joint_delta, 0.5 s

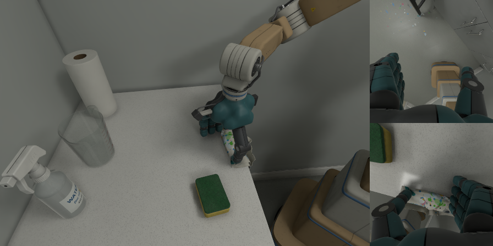R joints -1 49 99 -133 94 -57, 391 -502 27, 3 -3 -100, -44 -90 1, 107, tips 0 -68 180, 43 65 184, 14 65 184, -14 65 184, -43 65 184. L joints 49 13 55 14 -102 97, 653 242 88, 0 0 -100, 0 -100 0, 156, tips 0 97 180, 43 -93 183, 14 -93 183, -14 -93 183, -43 -93 183. Torso joints 684. Camera 766 -301 516, -51 -51 -70, -66 75 -6

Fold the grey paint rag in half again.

R484486529483511519507t500496500i500502500m500502500r500502500l500504500 L502499497499502500500
